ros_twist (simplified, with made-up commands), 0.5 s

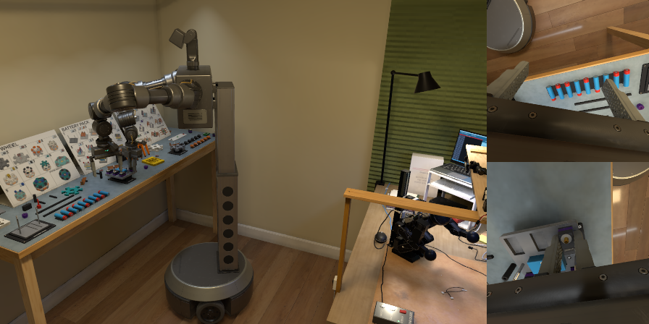R 412 -6 64, 6 -1 -100, -85 52 -6, 19. L 450 371 203, 0 0 -100, 85 53 0, 110. Base. Camera -3 2101 900, -9 -93 -36, -100 10 0

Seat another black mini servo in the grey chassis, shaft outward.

right_twist: {linear: {x: 0.004, y: 0.000, z: -0.003}, angular: {x: 0.01, y: 0.09, z: 0.00}}
right_gripper: {position: 0.030}
left_twist: {linear: {x: 0.000, y: 0.000, z: 0.000}, angular: {x: 0.00, y: 0.00, z: 0.00}}
left_gripper: {position: 0.110}
cmd_vel: {linear: {x: 0.000, y: 0.000}, angular: {z: 0.000}}
